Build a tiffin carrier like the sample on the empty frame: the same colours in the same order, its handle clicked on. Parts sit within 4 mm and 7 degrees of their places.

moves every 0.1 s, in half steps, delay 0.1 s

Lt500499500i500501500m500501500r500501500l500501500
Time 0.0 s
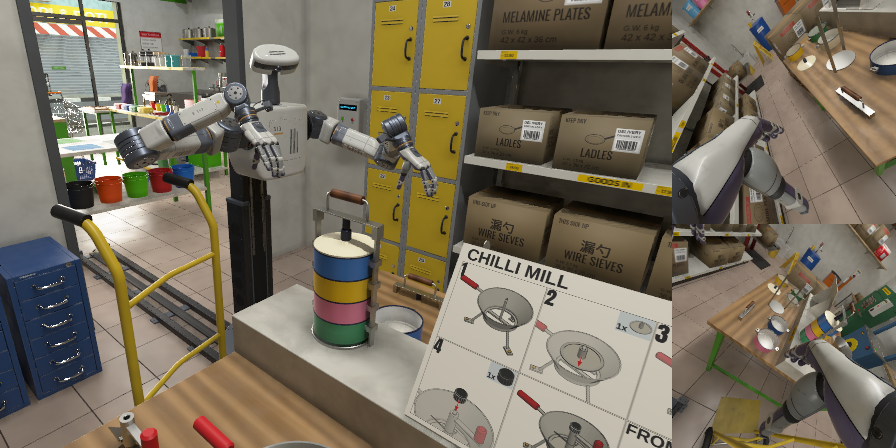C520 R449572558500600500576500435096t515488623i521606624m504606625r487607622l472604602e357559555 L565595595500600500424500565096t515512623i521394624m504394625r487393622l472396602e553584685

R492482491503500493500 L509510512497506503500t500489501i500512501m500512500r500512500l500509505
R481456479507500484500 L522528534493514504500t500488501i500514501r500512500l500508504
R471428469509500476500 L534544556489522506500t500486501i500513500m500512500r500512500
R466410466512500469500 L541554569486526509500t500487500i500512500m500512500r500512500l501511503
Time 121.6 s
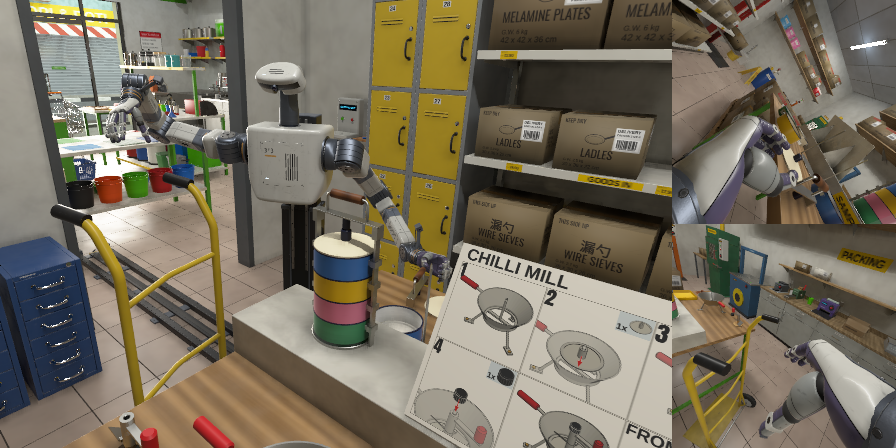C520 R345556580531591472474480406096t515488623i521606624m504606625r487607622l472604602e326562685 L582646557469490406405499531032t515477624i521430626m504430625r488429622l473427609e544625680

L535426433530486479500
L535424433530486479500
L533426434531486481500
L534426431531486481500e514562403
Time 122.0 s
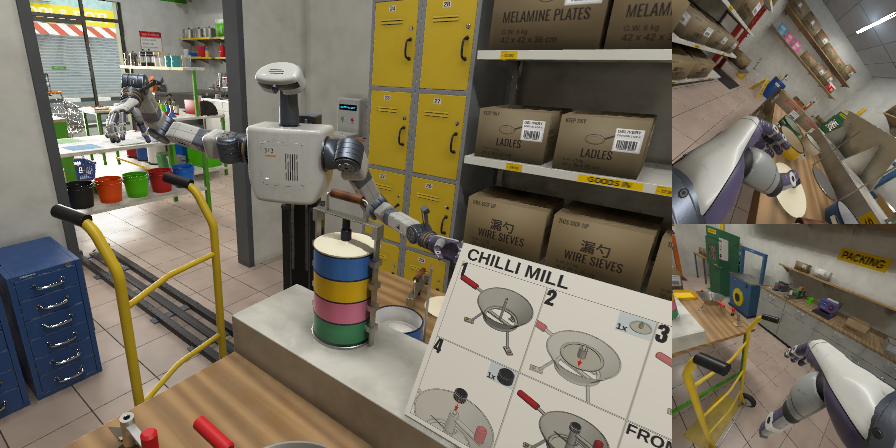C520 R345556580531591472474480406096t515488623i521606624m504606625r487607622l472604602e326562685 L589631543478514403403507523032t515477624i521430626m504430625r488429622l473427609e540638668

L534430431531486481500e539544397
L534432429530486479500
L528444429531486481500
L522450424530490479500
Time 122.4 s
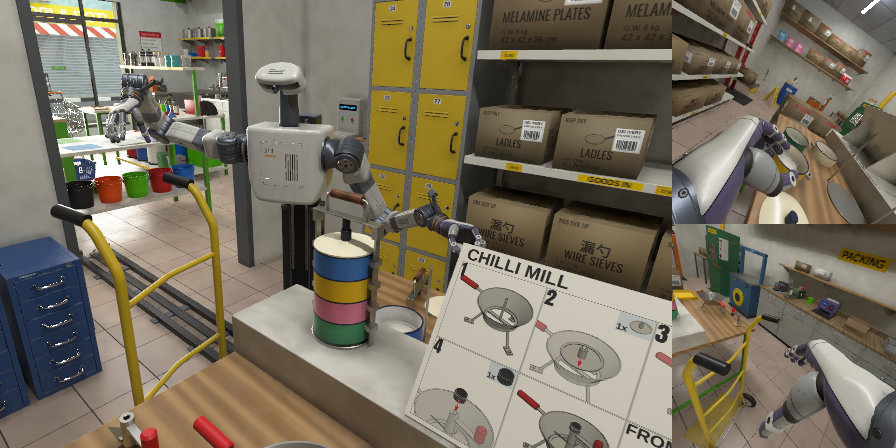C520 R345556580531591472474480406096t515488623i521606624m504606625r487607622l472604602e326562685 L596619529490536407403517517032t515477624i521430626m504430625r488429622l473427609e551644647

L517462419533494481500e585472402
L514476413533500481500e589454409
L509488410535504482500e584444413
L505500409535506482500e572438415
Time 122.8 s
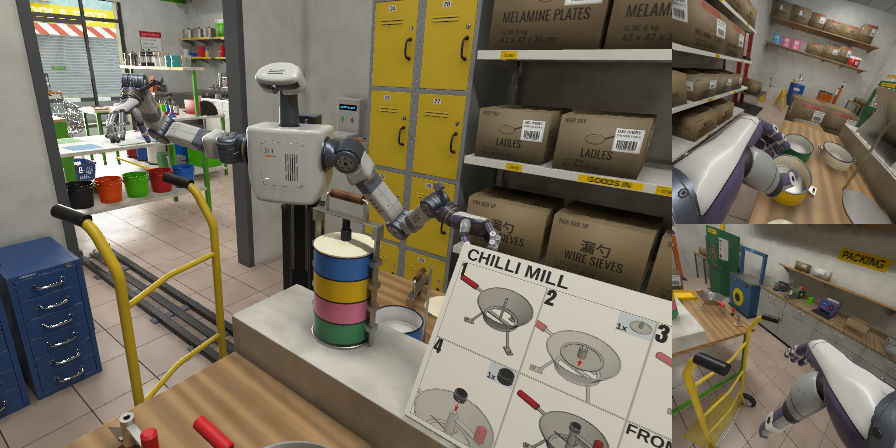C520 R345556580531591472474480406096t515488623i521606624m504606625r487607622l472604602e325563685 L599614512498558418406526521032t515477624i521430626m504430625r488429622l473427609e568637627

L507510407535506482500e564434417
L514520411533504483500e554432419
L521526418534502485500
L528532422536500486500
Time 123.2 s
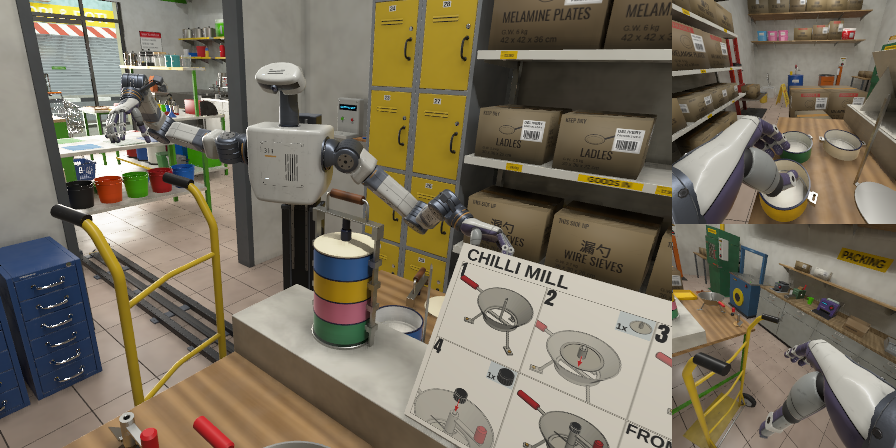C520 R345556580531591472474480406096t515488623i521606624m504606625r487607622l472604602e325563685 L602618494504576435410531531032t515477624i521430626m504430625r488429622l473427609e579623610

L534538429536500488500
L539544432536498488500
L545550433536498488500
L547552433536498488500
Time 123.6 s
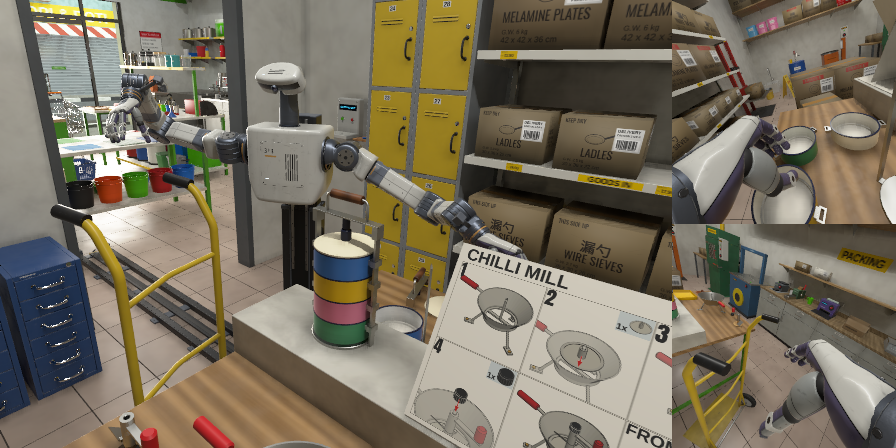C520 R345556580531591472474480406096t515488623i521606624m504606625r487607622l472604602e325563685 L611627480512589457412530538032t515477624i521430626m504430625r488429622l473427609e582610592

L545552433536498486500
L541552432534498487500
L534546438530500489500
L524538448525500491500
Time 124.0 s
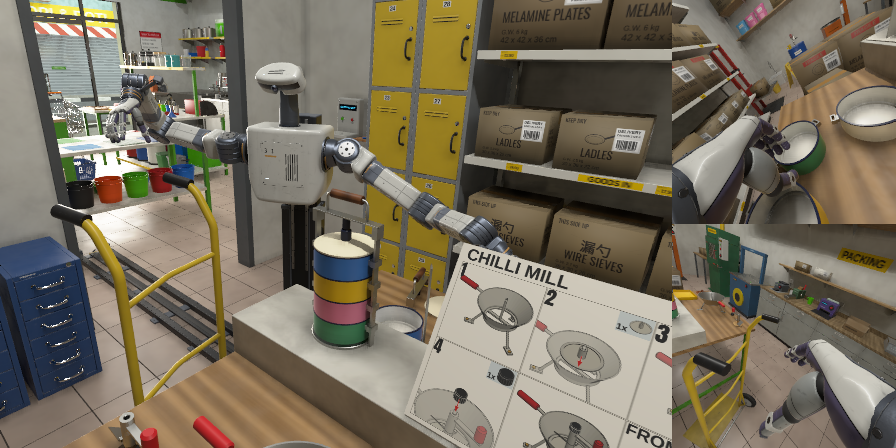C520 R345556580531591472474480406096t515488623i521606624m504606625r487607622l472604602e325563685 L621637469520596480414527543032t515477624i521430626m504430625r488429622l473427609e570606570

L513526465517502492500
hold
L496504493
hold
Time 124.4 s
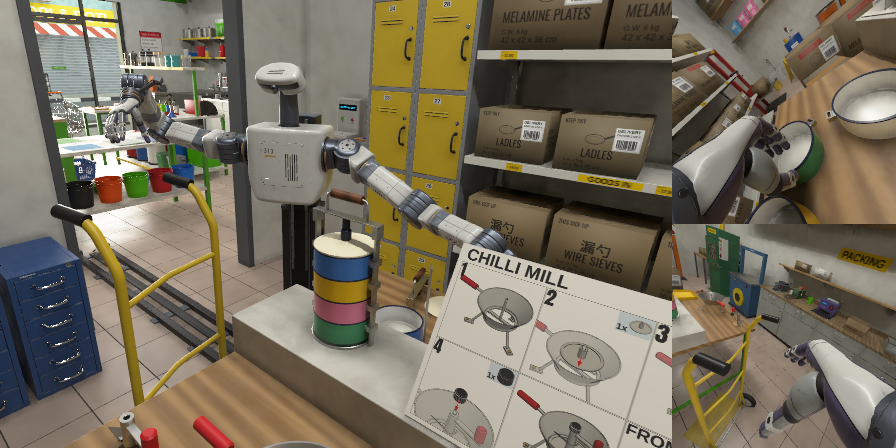C520 R345556580531591472474480406096t515488623i521606624m504606625r487607622l472604602e325563685 L623640465523596487415527546032t515477624i521430626m504430625r488429622l473427609e563601561

hold
L497502497500500500500
hold
L498510498
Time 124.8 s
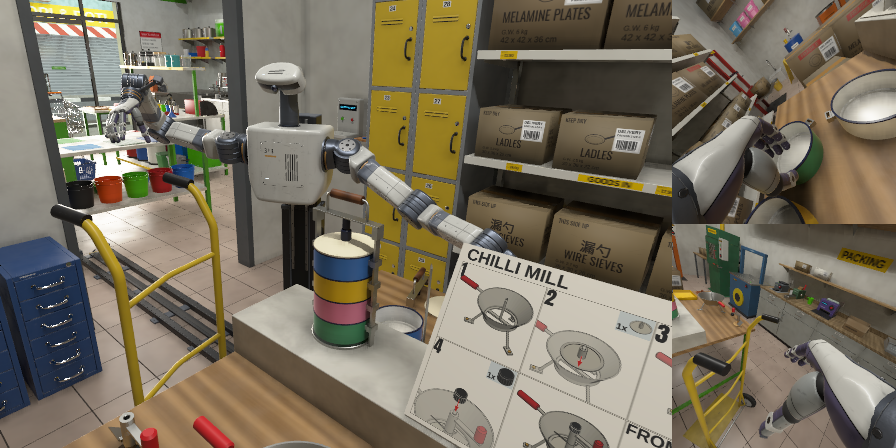C520 R345556580531591472474480406096t515488623i521606624m504606625r487607622l472604602e325563685 L623640464524596487415527546032t515477624i521430626m504430625r488429622l473427609e563601561

L498524498
L498538498
L500542498
L500542498
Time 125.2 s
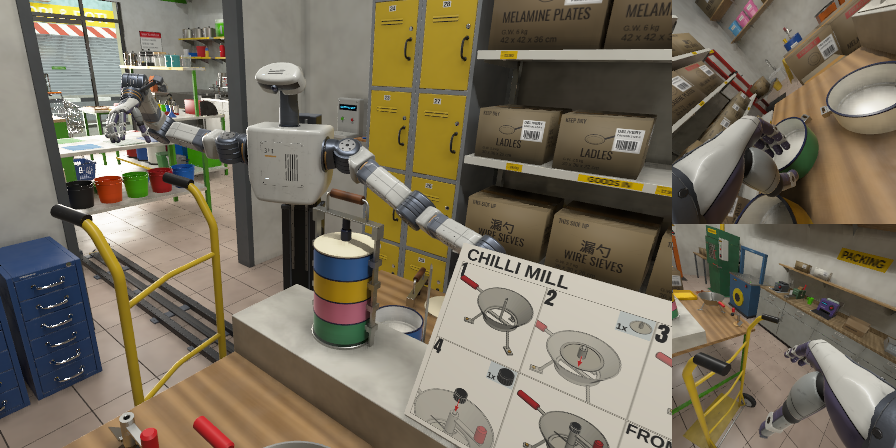C520 R345556580531591472474480406096t515488623i521606624m504606625r487607622l472604602e325563685 L623647464523596487415527546032t515477624i521430626m504430625r488429622l473427609e561603560

L498540498
L498532498
hold
hold
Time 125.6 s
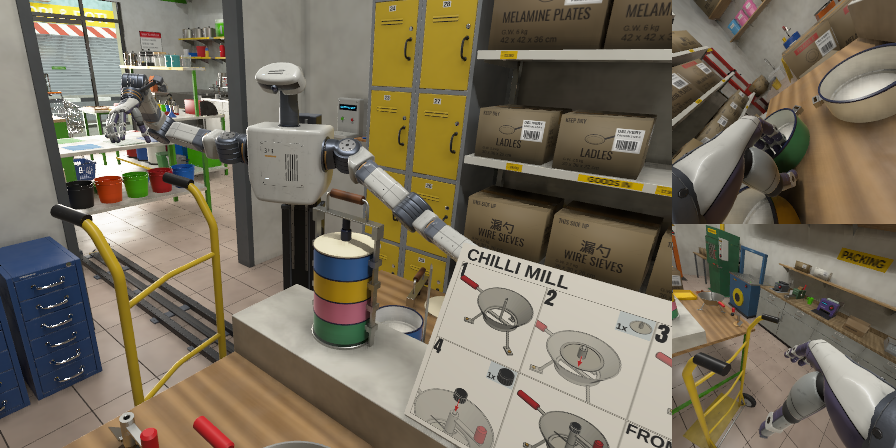C520 R345556580531591472474480406096t515488623i521606624m504606625r487607622l472604602e325563685 L622653464523596487415527546032t515477624i521430626m504430625r488429622l473427609e558603558

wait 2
Lt500495500i500506500m500505500r500505500l500505500
hold
Lt500495500i500507500m500505500r500505500l500505500
Lt500496500i500507500m500505500r500505500l500505500
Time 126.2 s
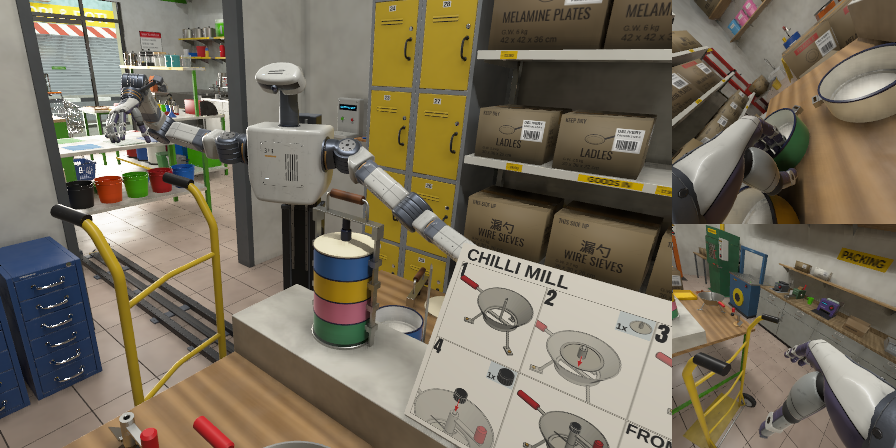C520 R345556580531591472474480406096t515488623i521606624m504606625r487607622l472604602e325563685 L622653464523596487415527546023t515473624i521435626m504434625r488433622l472432609e559603558

Lt500496500i500507500m500505500r500505500l500505500
Lt500496500i500507499m500505500r500505500l500505500
Lt500496500i500507499m500505500r500505500l500501500
Lt500496500i500506500m500505500r500505500
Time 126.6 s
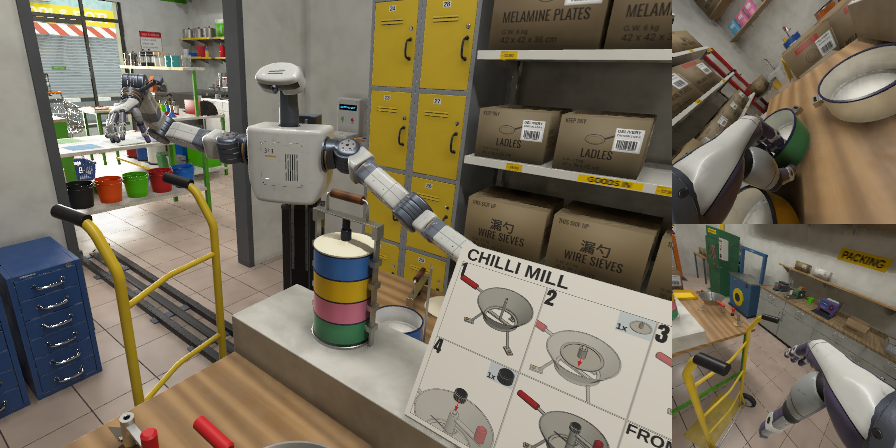C520 R345556580531591472474480406096t515488623i521606624m504606625r487607622l472604602e325563685 L622653464524596487415527546011t515468624i521444625m504440625r488439622l472437609e559603558

Lt500496500i500505500m500505500r500505500
Lt500495500i500499500m500505500r500505500
Lt500495500m500505500r500505500
Lt500495498i500505498m500500499r500508500l500501500
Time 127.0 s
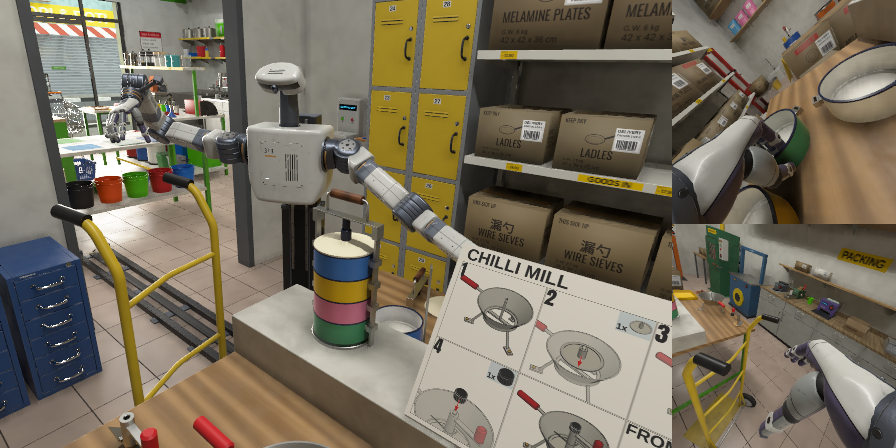C520 R345556580531591472474480406096t515488623i521606624m504606625r487607622l472604602e325563685 L622653464523596487415527546003t515464625i521446626m504447625r488445622l472436609e559603558

Lt501488495i499511497m500501498
Lt502480491i499515495m500503497r500504498l500502500
Lt502478491r501505497
Li498513495m500503499l500502500
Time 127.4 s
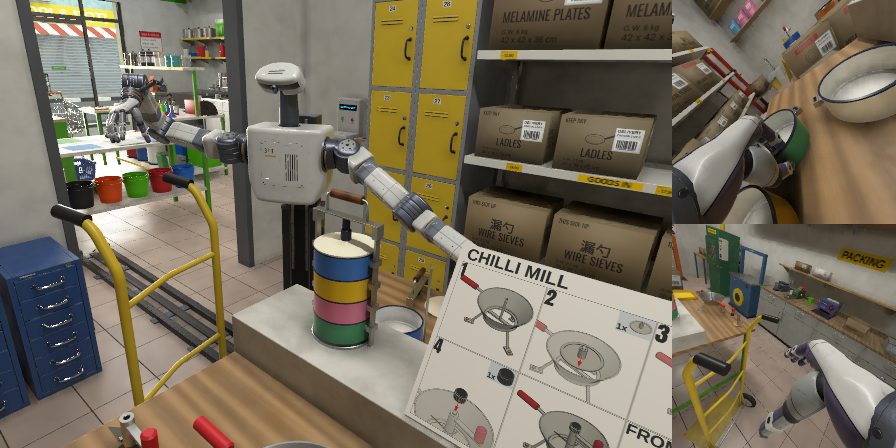C520 R345556580531591472474480406096t515488623i521606624m504606625r487607622l472604602e325563685 L622653464523596487415527546000t516462624i522448626m504449623r487449622l472438609e559603558

Lt501486495i498510497m500500501r501503498
hold
Li500510496l500502500
Lr500502499
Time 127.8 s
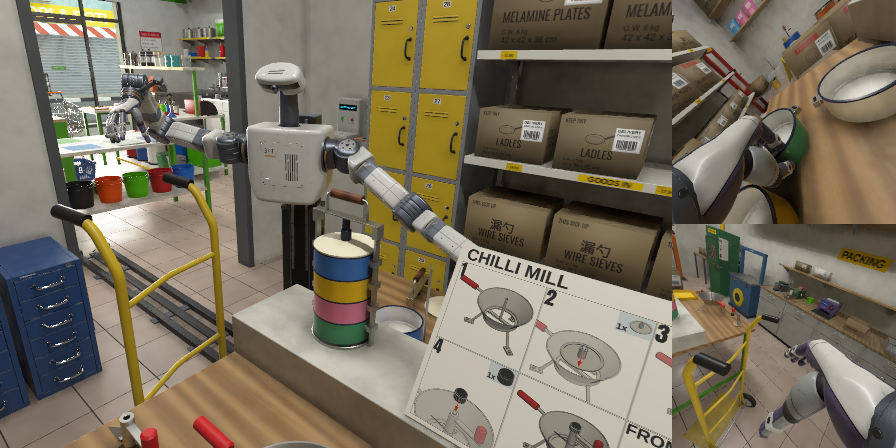C520 R345556580531591472474480406096t515488623i521606624m504606625r487607622l472604602e325563685 L622653464523596487415526546000t516462624i521448626m504449624r488449622l472439609e558603558

L500492500
L500480500
L500462500
L500444500
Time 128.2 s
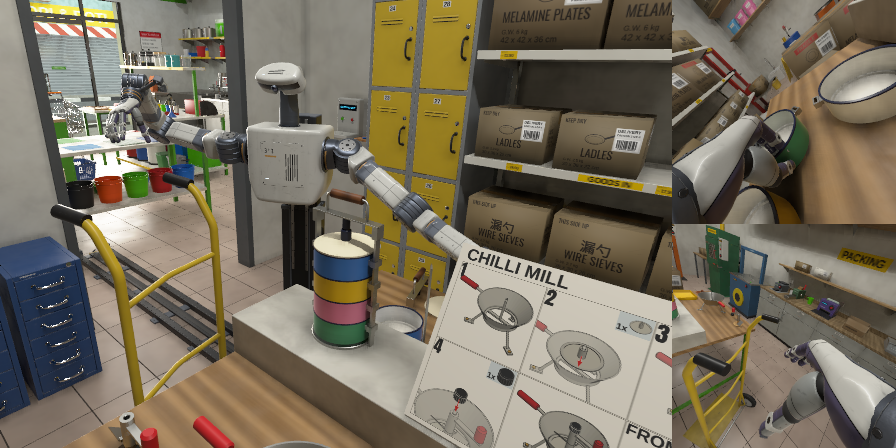C520 R345556580531591472474480406096t515488623i521606624m504606625r487607622l472604602e325563685 L622651464523596488415526546000t516462624i522447626m504449624r487449622l472440610e560603559

L498428500500502498500t500485494i498511495m500500499l501502499
L496416501500506498500t500482493i498513495m500501499
L492410502500516500500t500480492i499514494m500502499
L486406501500528500500i499515494r501503499l499500500
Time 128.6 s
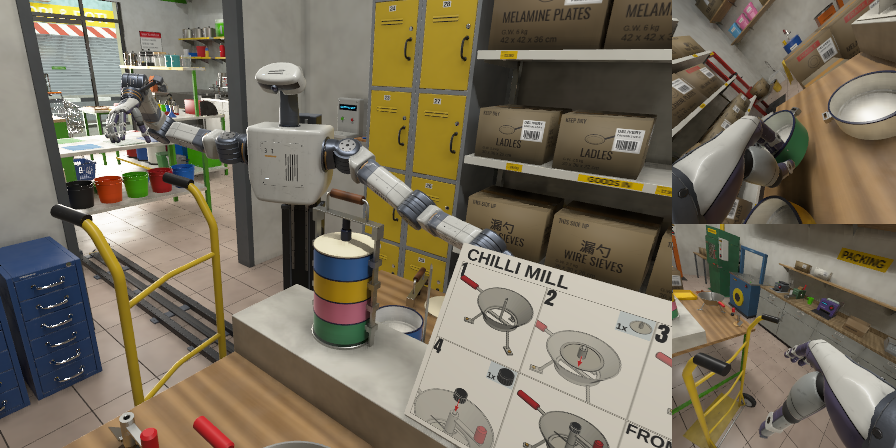C520 R345556580531591472474480406096t515488623i521606624m504606625r487607622l472604602e325563685 L622635464523596487417527548000t516462624i520447626m504449623r487449622l473441609e565601562

L482404502500536500500i499515494
L480402500500540500500
L476404501500542500500e531472522
L471408500500542500500e526468515
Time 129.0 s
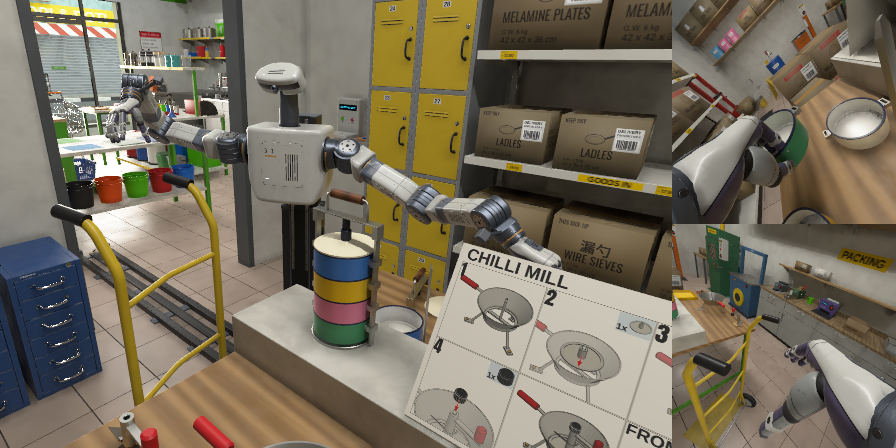C520 R345556580531591472474480406096t515488623i521606624m504606625r487607622l472604602e325563685 L618616464519596482432526568000t516462624i522448626m504450623r488449622l473440609e572597567

L469414500500540500500e519470510
L469422498498540500500
L467430499498540500500
L465432499500540500500
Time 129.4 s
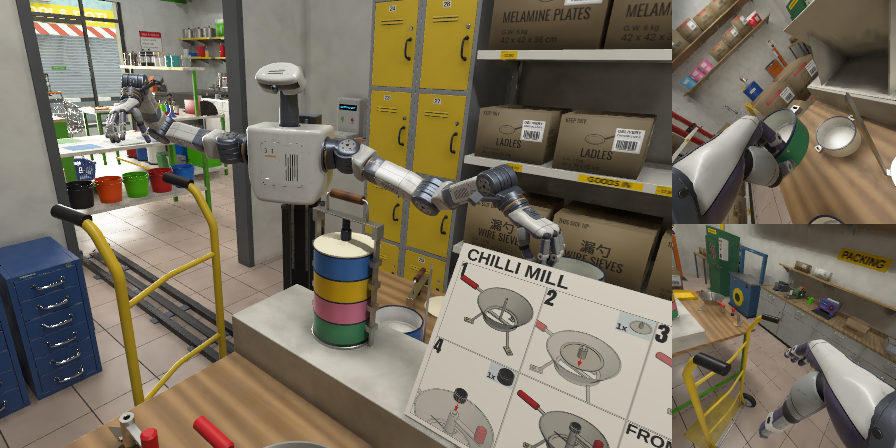C520 R345556580531591472474480406096t515488623i521606624m504606625r487607622l472604602e325563685 L611599463513596477454527585000t516462624i523448626m504450623r488449622l473440609e575591568

L463436500500540500500
L459440499500540500500
L454448497500540500500
L453460498498540500500
